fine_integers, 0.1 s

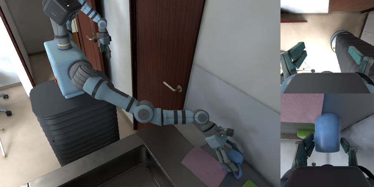R 467 -743 57, 25 -78 -58, 95 31 0, 80. L 337 322 125, 0 0 -100, 0 -100 0, 120. Camera -91 -896 745, 40 67 -62, 86 -51 0
46677,-74268,5748,13335,18433,-6924,7994,33665,32160,12501,31395,0,23,12000

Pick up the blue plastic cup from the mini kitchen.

46686,-74272,5717,13334,18429,-6921,5496,33666,32149,12483,31397,-2,21,12000
